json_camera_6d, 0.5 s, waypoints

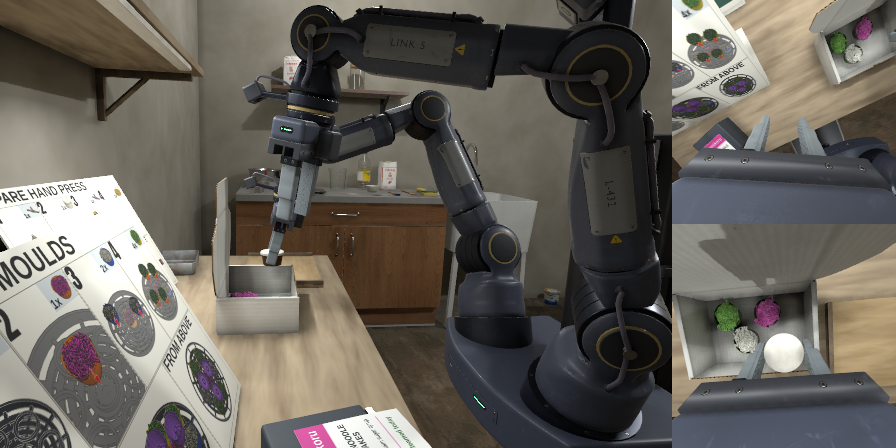R -143 70 973, -29 95 13, -15 -17 97, 51. L -58 -22 610, -19 95 23, 40 -14 91, 40. Base. Camera 346, 3 -98 -17
{"right": {"position": [-0.143, 0.070, 0.973], "rotation": [-0.947, -0.260, -0.188, -0.145, -0.175, 0.974], "gripper": 0.051}, "left": {"position": [-0.058, -0.022, 0.610], "rotation": [-0.898, -0.263, 0.352, 0.398, -0.144, 0.906], "gripper": 0.040}, "base": [0.000, 0.000, 0.000]}

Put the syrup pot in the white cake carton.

{"right": {"position": [-0.147, 0.129, 0.978], "rotation": [-0.945, -0.267, -0.188, -0.146, -0.172, 0.974], "gripper": 0.049}, "left": {"position": [-0.058, -0.022, 0.611], "rotation": [-0.898, -0.263, 0.353, 0.398, -0.143, 0.906], "gripper": 0.040}, "base": [0.000, 0.000, 0.000]}
